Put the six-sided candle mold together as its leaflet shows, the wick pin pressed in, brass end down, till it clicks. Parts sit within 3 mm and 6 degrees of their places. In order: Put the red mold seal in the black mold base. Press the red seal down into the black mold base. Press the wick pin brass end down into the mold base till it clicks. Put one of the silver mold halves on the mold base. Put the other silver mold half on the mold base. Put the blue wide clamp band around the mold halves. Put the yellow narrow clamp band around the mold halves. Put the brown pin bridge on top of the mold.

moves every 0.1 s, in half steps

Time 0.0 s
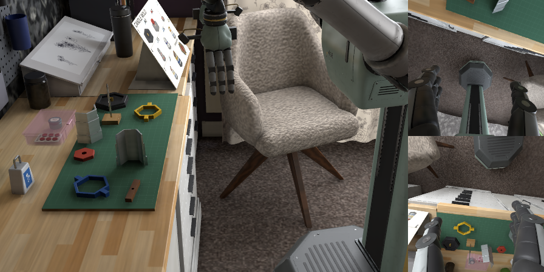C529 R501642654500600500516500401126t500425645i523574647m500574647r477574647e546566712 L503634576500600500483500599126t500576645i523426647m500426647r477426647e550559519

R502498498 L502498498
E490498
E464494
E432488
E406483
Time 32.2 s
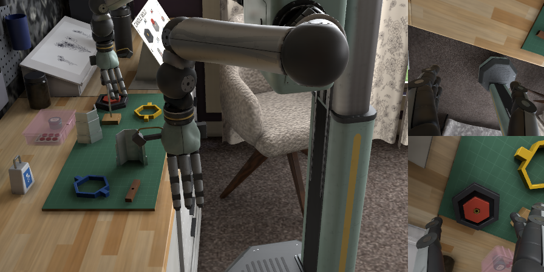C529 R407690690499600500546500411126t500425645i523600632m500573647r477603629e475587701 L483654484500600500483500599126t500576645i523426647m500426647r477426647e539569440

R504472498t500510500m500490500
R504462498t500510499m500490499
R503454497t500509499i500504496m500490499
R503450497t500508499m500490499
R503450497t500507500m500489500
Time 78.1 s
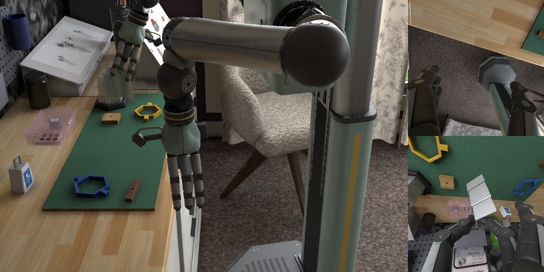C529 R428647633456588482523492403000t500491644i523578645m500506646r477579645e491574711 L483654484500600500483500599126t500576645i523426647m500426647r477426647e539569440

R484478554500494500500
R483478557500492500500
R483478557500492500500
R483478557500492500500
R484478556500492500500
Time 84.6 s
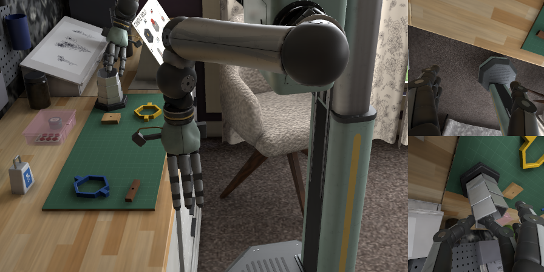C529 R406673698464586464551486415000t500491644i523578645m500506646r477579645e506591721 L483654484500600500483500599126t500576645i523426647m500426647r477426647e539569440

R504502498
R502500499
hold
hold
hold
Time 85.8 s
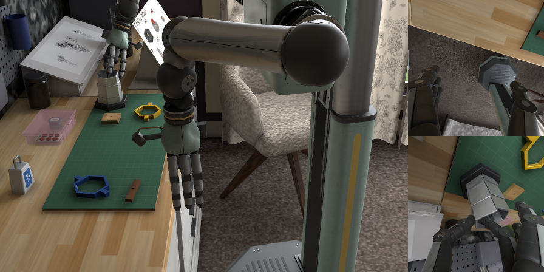C529 R406674698464586464551486415000t500491644i523578645m500506646r477579645e505591721 L483654484500600500483500599126t500576645i523426647m500426647r477426647e539569440

R504500498
R504500498
R504500498
R502502499
hold
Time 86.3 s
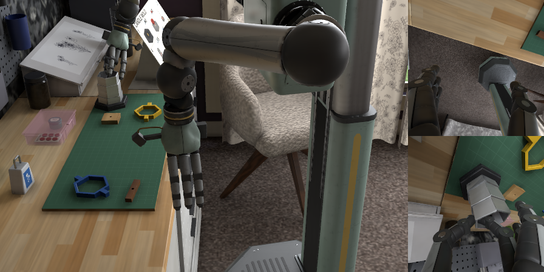C529 R406676698464586464551486415000t500491644i523578645m500506646r477579645e505592720 L483654484500600500483500599126t500576645i523426647m500426647r477426647e539569440

R502498499
R504498498
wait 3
R502498499t500510495m500485492
Rt500499500m500499500
Rm500501500
Rt500499500
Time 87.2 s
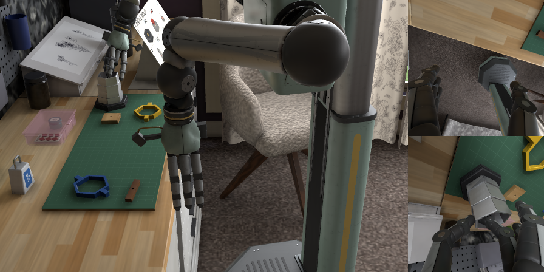C529 R406676698464586464551486415002t500489644i523578645m500509647r477579645e505592720 L483654484500600500483500599126t500576645i523426647m500426647r477426647e539569440

Rt500499500
Rm500500499
Rt500495500i500502499m500504500r500502499
Rt500494500i500513493m500506500r500512493
Ri500516491m500506500r500516491
Rt500498500i500516490m500503500r500516490
Ri500513491r500513491
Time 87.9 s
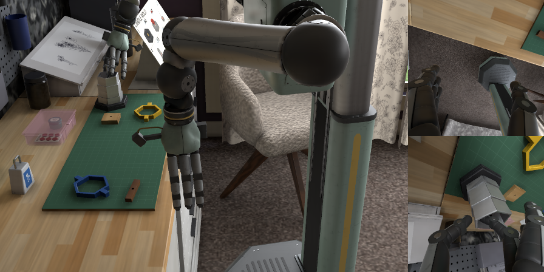C529 R406676698464586464551486415012t500484645i523590639m500514646r477591638e505592720 L483654484500600500483500599126t500576645i523426647m500426647r477426647e539569440

Ri500509493r500509493
R502496499i500506495
Ri500503497
Ri500502498r500501499
Rr500501499
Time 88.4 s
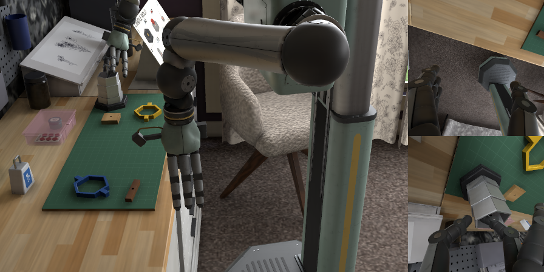C529 R406676698464586464551486415013t500484645i523602629m500514646r477601630e505592720 L483654484500600500483500599126t500576645i523426647m500426647r477426647e539569440

hold
R502496499r500502498
hold
R504494498
R504492498
R504490498
R503486501
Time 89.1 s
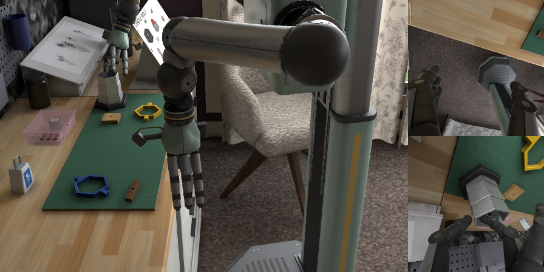C529 R406675698464586464551486415013t500484645i523602629m500514646r477601631e506592721 L483654484500600500483500599126t500576645i523426647m500426647r477426647e539569440

R503484501
R504480500
R504474500
R504468500
R504460500
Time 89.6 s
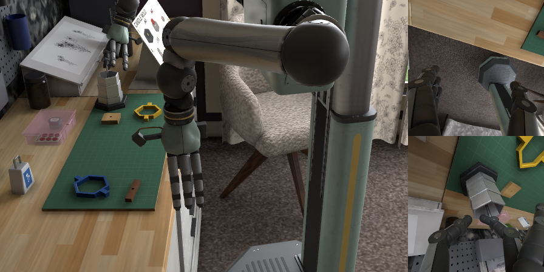C529 R407669699464586464551486415013t500484645i523602629m500514646r477601631e507591721 L483654484500600500483500599126t500576645i523426647m500426647r477426647e539569440

R504456500
R506458498
R507464495
R504470494
R505482496
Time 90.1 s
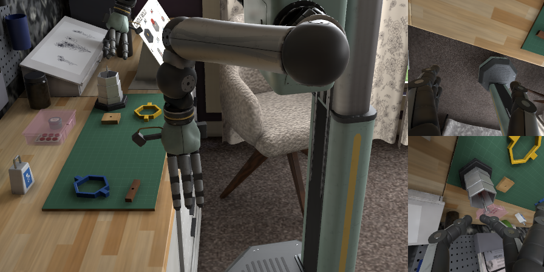C529 R408659698464586464551486415013t500484645i523602629m500514646r477601631e508591722 L483654484500600500483500599126t500576645i523426647m500426647r477426647e539569440

hold
R502496499
hold
hold
R508496482503504501500t500496500m500504500
R512494460503506501500t500492500m500508500
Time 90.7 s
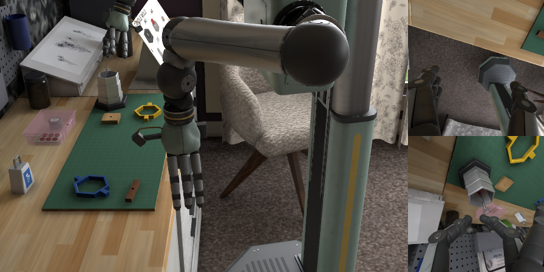C529 R408659698464586464550486415013t500484645i523602629m500514646r477601631e509591722 L483654484500600500483500599126t500576645i523426647m500426647r477426647e539569440

R518492438504508500500t500489500m500511500
R521492426506512500500t500488500m500512500
R523490415507514501500t500488500m500512500
R523492410505514502500t500487500m500512500
R522496406504512500500t500487500m500512500
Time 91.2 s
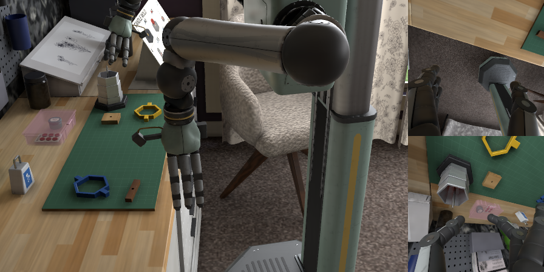C529 R413657677459587474540492409045t500468645i523602629m500531646r477601631e511592722 L483654484500600500483500599126t500576645i523426647m500426647r477426647e539569440

R517500406504512500500t500487500m500512500
R511504407504512500500t500487500m500512500e454472482
R507508408503512501500t500487500m500512500
R504508410501512502500t500487500m500512500
R504514410500512500500t500487500m500512500
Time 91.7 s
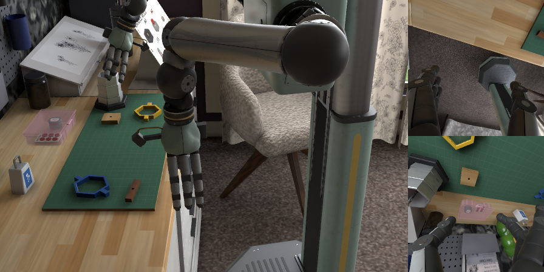C529 R415658654456588482530495405077t500452645i523602629m500547647r477601631e498585717 L483654484500600500483500599126t500576645i523426647m500426647r477426647e539569440

R501510409500512500500t500487500m500512500
R501510409500512500500m500509500e415468440
R502512406500512500500e412466428
R500512407500512500500e416470422
R501514409500512500500e419478415
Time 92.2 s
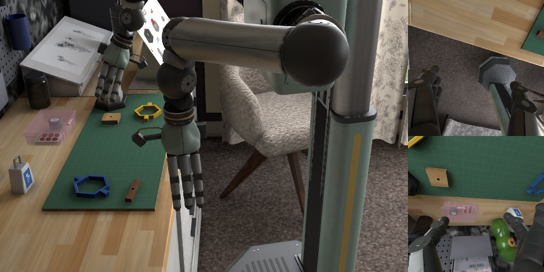C529 R415663626454588488517495402104t500439645i523602629m500561647r477601631e475577700 L483654484500600500483500599126t500576645i523426647m500426647r477426647e539569440

R499512409500512500500e424480406
R502510410500512500500
R503510412501512502500
R502512410501512502500
R502512410500512500500
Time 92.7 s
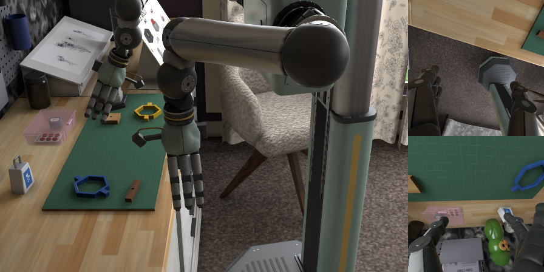C529 R415666602453588494506496400105t500438645i523602629m500561647r477601631e457574673 L483654484500600500483500599126t500576645i523426647m500426647r477426647e539569440

R503512408500512500500e461498384
R501510409500512500500
R500510411502510499500
R502512410500510500500e488500384
R502512410501512502500e499492377
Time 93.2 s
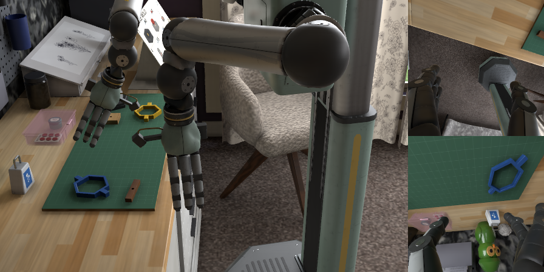C529 R415670576453588500494497400105t500438645i523602629m500561647r477601631e450574641 L483654484500600500483500599126t500576645i523426647m500426647r477426647e539569440

R501514413501512502500e504506386
R501526415500512500500e506528396
R502540428500510500500e509538412
R502556454
R502568478499502503500
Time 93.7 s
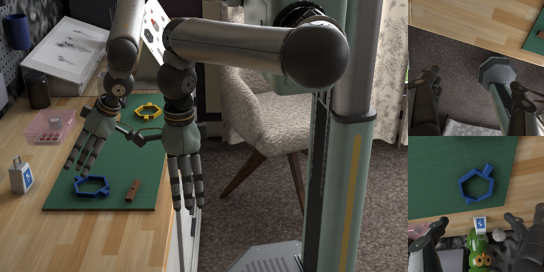C529 R415680555453588506485498401105t500438645i523602629m500561647r477601631e452581615 L483654483500600500483500599126t500576645i523426647m500426647r477426647e539569440

R502566495
R503556501
R502544504500500500500
R501530502
R501514502
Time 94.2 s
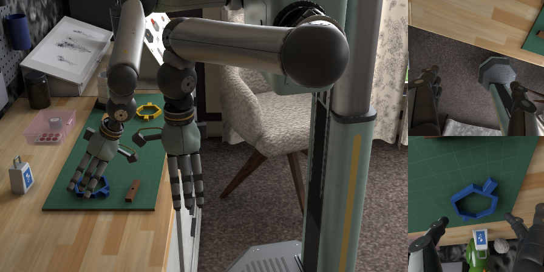C529 R415694554453588506484498401105t500438645i523602629m500561647r477601631e452591612 L483654484500600500483500599126t500576645i523426647m500426647r477426647e539569440

hold
hold
hold
R503498501
R503500501
R502500504
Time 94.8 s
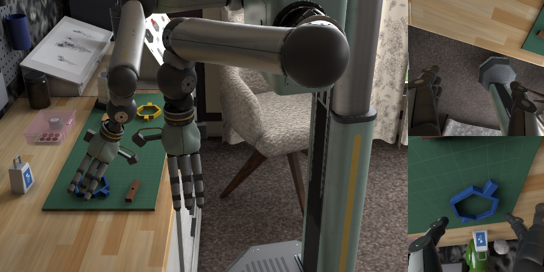C529 R415695554453588506484498401105t500438645i523602629m500561647r477601631e452591612 L483654483500600500483500599126t500576645i523426647m500426647r477426647e539569440

hold
hold
hold
R503502501
R503508501
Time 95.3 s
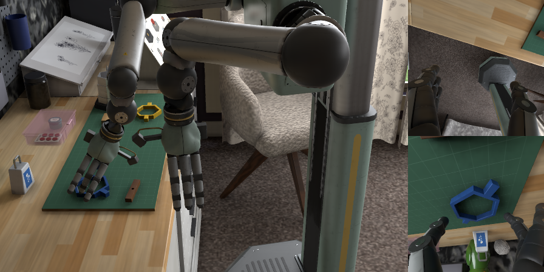C529 R415695555453588506484498401105t500438645i523602629m500561647r477601631e452591612 L483654483500600500483500599126t500576645i523426647m500426647r477426647e539569440

R503514501
R503514501
R503514501497500499500
R503514501
R501510502
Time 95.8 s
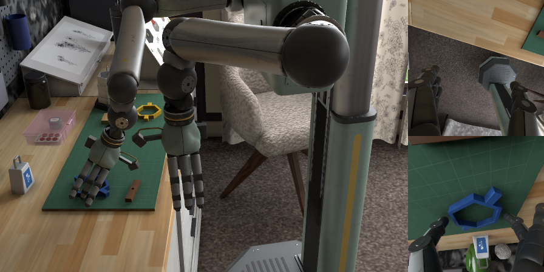C529 R415700554453588505484497401105t500438645i523602629m500561647r477601631e452594612 L483654484500600500483500599126t500576645i523426647m500426647r477426647e539569440

R503506501
hold
hold
hold
R502498504
Rt500503500m500499500r500501499
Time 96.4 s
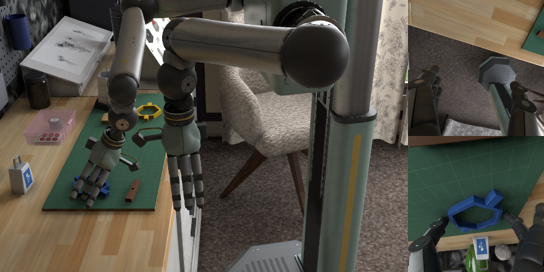C529 R415701554453588505484497401105t500438645i523602629m500561647r477601631e452595612 L483654483500600500483500599126t500576645i523426647m500426647r477426647e539569440

Rt500506500m500495500
Rm500492500
Rt500507500m500490500r500502498
Rt500508500m500495500
Rt500502500m500496500
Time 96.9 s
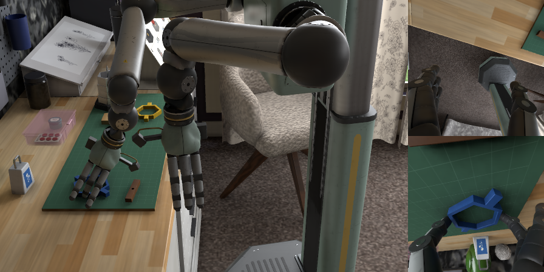C529 R415700555453588505484497401089t500445645i523602629m500552647r477600631e452595612 L483654483500600500483500599126t500576645i523426647m500426647r477426647e539569440

Rt500501500
Rt500501500
Rt500503500m500499500
Rt500502500m500496500
Rt500507500i500496503m500487500r500500499
Rt500512500i500494505m500479499r500497503
Rt500514501i500494505m500478499r500494505
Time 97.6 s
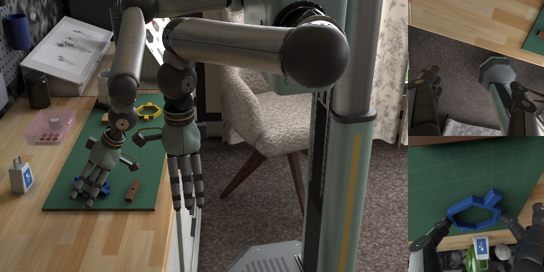C529 R415701555453588505484497401084t500446645i523598632m500549647r477597634e452595612 L483654483500600500483500599126t500576645i523426647m500426647r477426647e539569440

Rt500515500i500494505m500478498r500494505
Rt500513500i500494505m500481499r500494504
Rt500511500i500493505m500484499r500495504
Rt500508500i500493504m500488499r500496503
Rt500505500i500494504m500492500r500496503
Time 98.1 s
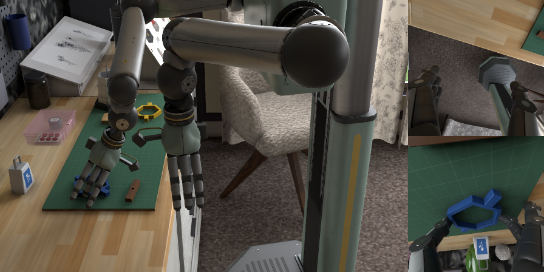C529 R415701555453588505484497401085t500446645i523589640m500549647r477590639e452595612 L483654483500600500483500599126t500576645i523426647m500426647r477426647e539569440

R501496502t500504500i500495503m500494500r500500499
R501490502t500503500i500499501m500495500r500504497
R501486502i500503498m500496500r500507495
R503484501t500503500i500506496m500497500r500509493
R503484501i500507495m500496500r500508494
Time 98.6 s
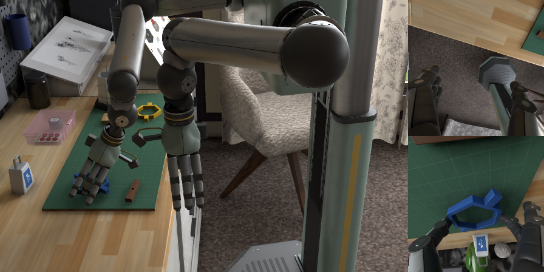C529 R415698554453588505484497401086t500446645i523590639m500550646r477593637e452594612 L483654483500600500483500599126t500576645i523426647m500426647r477426647e539569440

R501486502t500505500i500504497m500493500
R502490504t500506500i500499500m500490500r500503498
R502492504t500507501i500494504m500489500r500499500
Ri500493504r500497502
Rr500497502
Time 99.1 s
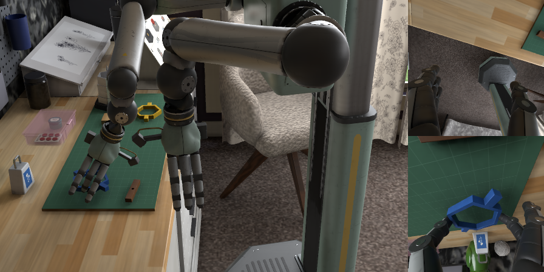C529 R415696555453588505484497401085t500446645i523588640m500549646r477593637e451592613 L483654483500600500483500599126t500576645i523426647m500426647r477426647e539569440

Rt500506500i500496503m500491500r500494504
Ri500498501r500495503
R503498501t500505500i500500501m500492500r500497502
Ri500501499r500498501
R501490502t500504500i500503498m500493500
R501476502i500504497m500494500r500501499
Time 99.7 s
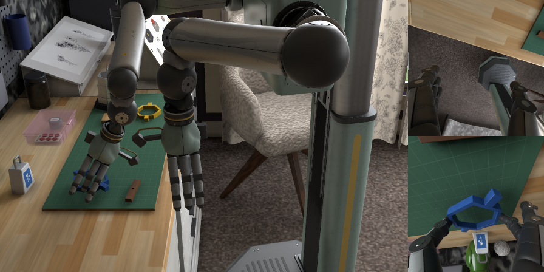C529 R415696555453588505484497401085t500446645i523586641m500549646r477588640e451592613 L483654483500600500483500599126t500576645i523426647m500426647r477426647e539569440

R502458504i500505497r500503498
R502442506r500504498
R502442521500502500500i500503498r500503498
R501452543500504500500
R501464565500506500500m500493500r500501499
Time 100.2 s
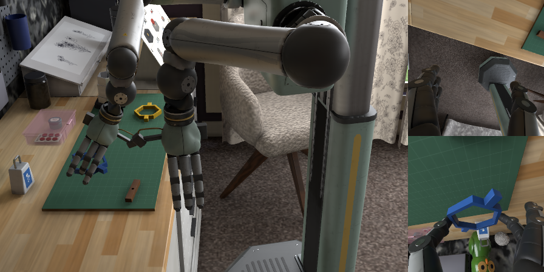C529 R415683559453588506483497402086t500446645i523591638m500550646r477591638e450584619 L483654483500600500483500599126t500576645i523426647m500426647r477426647e539569440

R502472573500506500500r500499500e496460547
R501476575500508500500i500499501e501452543
R502478573500508500500r500498501e500466552
R502482573500506500500e500480556
R500480574500506500500
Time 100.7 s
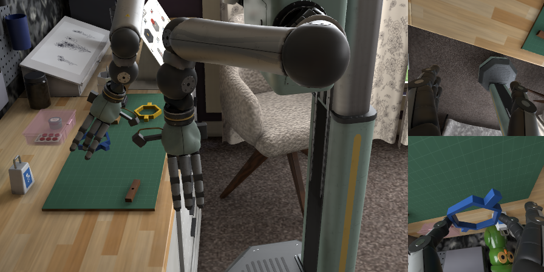C529 R415677579453588508477497403086t500446645i523591638m500549646r477590638e450574635 L483654483500600500483500599126t500576645i523426647m500426647r477426647e539569440

R499480576502508499500
R499480576502508499500
R500480574500508500500
R500480574500508500500
R500480574500506500500e515484563
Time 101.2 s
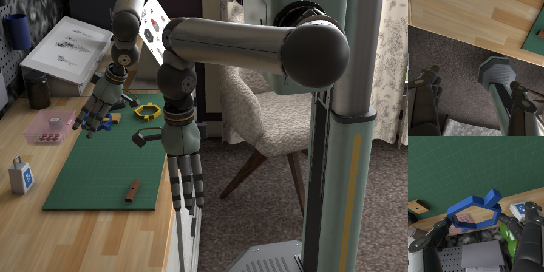C529 R415672599454588512470497405086t500446645i523591638m500549646r477590638e452571653 L483654484500600500483500599126t500576645i523426647m500426647r477426647e539569440

R501480575500506500500e519484561
R502478573500508500500e520488559
R502478573500508500500r500501500e523492560
R502478573500508500500e526492563
R502480573502506499500e527496560
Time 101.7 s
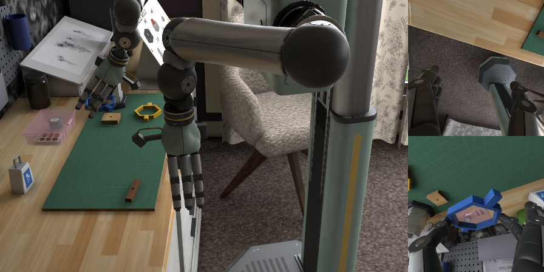C529 R415666618455588514464497407086t500446645i523591638m500549646r477591638e458567671 L483654484500600500483500599126t500576645i523426647m500426647r477426647e539569440

R501480575502506499500e530496561
R501480575500508500500e534498562
R501478575500508500500e537502563
R502480573500508500500e540500559
R500480574500508500500
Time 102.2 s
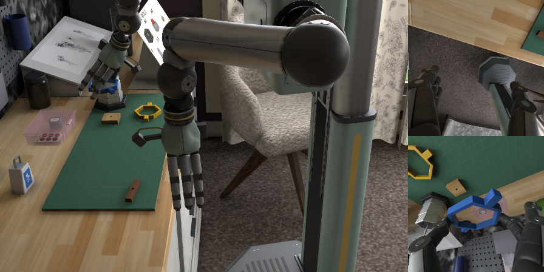C529 R415661639456588517458497409086t500446645i523591638m500549646r477591638e468566688 L483654484500600500483500599126t500576645i523426647m500426647r477426647e539569440

R500480574502506499500
R498484574502506499500
R495490576500506500500
R492494575501506502500
R490496576501506502500
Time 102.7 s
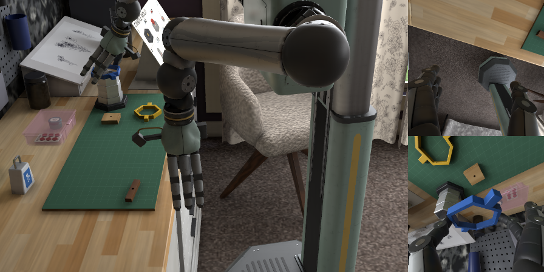C529 R413658657458588520453497412086t500446645i523591638m500549646r477591638e480571703 L483654484500600500483500599126t500576645i523426647m500426647r477426647e539569440

R489498574500506500500
R489498574500506500500
R489498574500506500500
R488498576501506502500
R488502570501504502500
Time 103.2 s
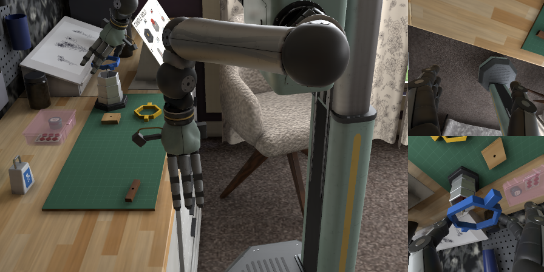C529 R410658680459588522448497415086t500446645i523591638m500549646r477591638e491578712 L483654484500600500483500599126t500576645i523426647m500426647r477426647e539569440

R490514560500504500500
R494526544502504499500
R500536520
R503536503
R504530498
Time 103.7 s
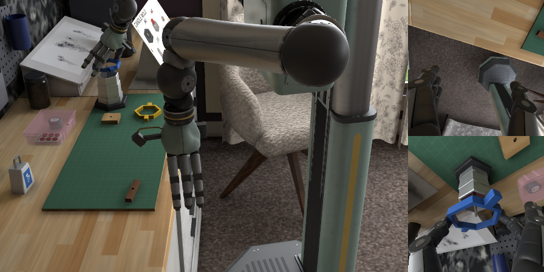C529 R408665689460588524446498416086t500446645i523591638m500549646r477591638e494582715 L483654484500600500483500599126t500576645i523426647m500426647r477426647e539569440

R501518497
Ri500501499m500494500r500501499
R502498499
hold
hold
R502496499498500501500
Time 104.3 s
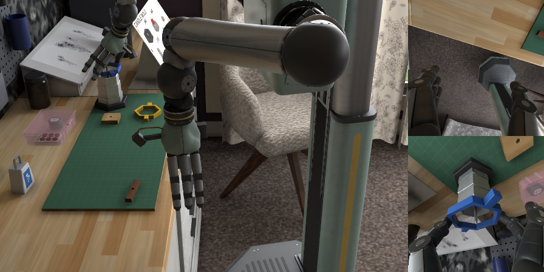C529 R408668689459588524446498416086t500446645i523591638m500550646r477592638e493583715 L483654484500600500483500599126t500576645i523426647m500426647r477426647e539569440

R502498499
R502502499
R503508497
R503512497
R503516497501498502500e496514500
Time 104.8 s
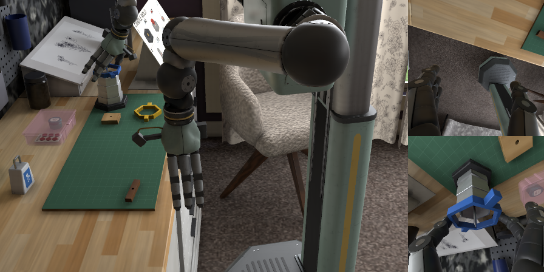C529 R408670689459588523446497416086t500446645i523592638m500550646r477592637e493584715 L483654484500600500483500599126t500576645i523426647m500426647r477426647e539569440

R502518499e498514501
R503520501e496514500
R503518501
R504516498
R504514498
